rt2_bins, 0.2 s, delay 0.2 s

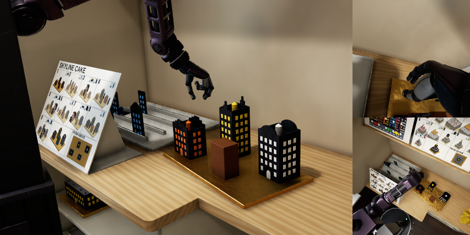R 72 -637 158, 0 0 -100, -44 -90 -1, 22, tips 13 22 105, 20 56 106, 5 57 105, -9 34 55, -18 33 50. Base. Camera -983 -36 486, 85 -42 -31, -46 -88 -8

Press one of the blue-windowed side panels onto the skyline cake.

0 139 103 127 128 129 155 186 128 128 128 128 128 128 128 128 128 128 128 128 128 128 128 128 128 128
